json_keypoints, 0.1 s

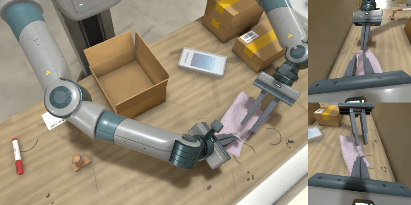R 799 101 63, 8 76 -64, 99 -11 0, 2. L 803 170 92, 21 -76 -62, -97 -25 -2, 24. Camera 885 -258 809, -40 27 -88, 57 82 -1
{"right": {"points": [789.4, 9.4, 139.6, 787.9, 102.1, 62.6, 810.1, 99.7, 62.5]}, "left": {"points": [777.9, 260.7, 166.6, 782.0, 164.4, 91.8, 824.5, 175.4, 92.8]}}

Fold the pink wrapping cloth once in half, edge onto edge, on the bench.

{"right": {"points": [789.4, 9.7, 139.5, 789.1, 102.3, 62.6, 809.0, 100.2, 62.5]}, "left": {"points": [777.9, 268.3, 173.1, 780.5, 171.6, 98.3, 825.9, 183.4, 99.4]}}
